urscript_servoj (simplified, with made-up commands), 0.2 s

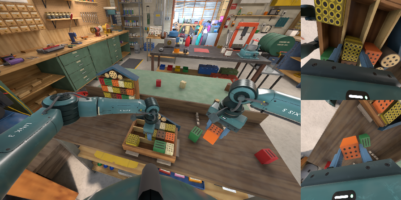R joints 73 67 -75 122 -96 93 -77, 377 -276 191, 1 0 -100, 76 66 0, 48. L joints 77 12 -100 85 -102 76 -30, 443 -4 67, 1 0 -100, 97 -26 1, 52. Torso joints 466. Base. Head 0 40. Camera 114 0 584, 77 0 -64, 0 -100 0
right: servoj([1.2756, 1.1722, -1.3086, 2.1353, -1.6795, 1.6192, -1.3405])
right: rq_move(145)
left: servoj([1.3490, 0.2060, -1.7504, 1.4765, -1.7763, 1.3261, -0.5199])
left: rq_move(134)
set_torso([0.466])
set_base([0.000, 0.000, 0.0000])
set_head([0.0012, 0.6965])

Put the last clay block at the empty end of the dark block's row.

right: servoj([1.2766, 1.1724, -1.3077, 2.1362, -1.6784, 1.6205, -1.3398])
right: rq_move(167)
left: servoj([1.3540, 0.2079, -1.7477, 1.4820, -1.7731, 1.3306, -0.5178])
